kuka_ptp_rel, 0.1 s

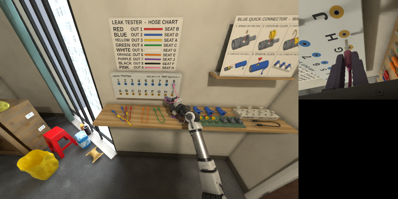R joints 76 49 -59 104 -92 39 59, 856 -165 980, 89 46 -1, -1 0 -100, 13. Torso joints 553. Base. Camera 259 -5 1365, 84 -5 -54, -6 -100 0

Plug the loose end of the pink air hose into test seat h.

PTP_REL {A1 -0.04, A2 0.03, A3 -0.03, A4 -0.02, A5 -0.06, A6 -0.05, A7 0.06}
GRIP(0.0)
